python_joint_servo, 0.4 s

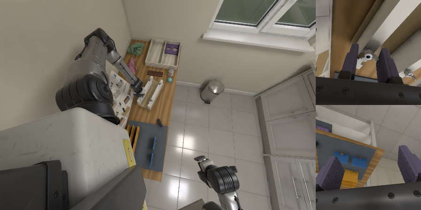R joints 49 39 -77 125 57 -96 81, 357 -130 1190, 0 0 -100, 0 -100 0, 94. L joints 14 77 -85 99 42 -29 -61, 174 502 964, 0 0 -100, 93 -36 0, 33. Torso joints 765. Base. Head 70 69. Camera 179 53 1808, 12 34 -93, 94 -34 0
right.servo_j([0.854, 0.683, -1.338, 2.189, 0.987, -1.680, 1.407])
right.gripper.move(0.094)
left.servo_j([0.253, 1.346, -1.491, 1.727, 0.737, -0.504, -1.064])
left.gripper.move(0.033)
torso.move(0.765)
base.move(0.000, 0.000, 0.000)
head.move(1.223, 1.201)

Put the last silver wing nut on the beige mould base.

right.servo_j([0.855, 0.684, -1.337, 2.190, 0.988, -1.681, 1.408])
left.servo_j([0.278, 1.341, -1.523, 1.718, 0.732, -0.496, -1.233])
left.gripper.move(0.000)
